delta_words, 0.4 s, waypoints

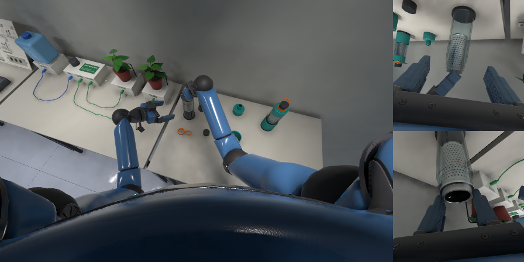R -48 656 536, -33 83 46, -81 0 -59, 48. L -153 674 455, 70 50 51, -59 0 81, 94. Base. Camera 850, 0 90 45, 100 0 0

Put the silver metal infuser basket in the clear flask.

R down 3 tipaway 0 open 16 L right 0 B500500500
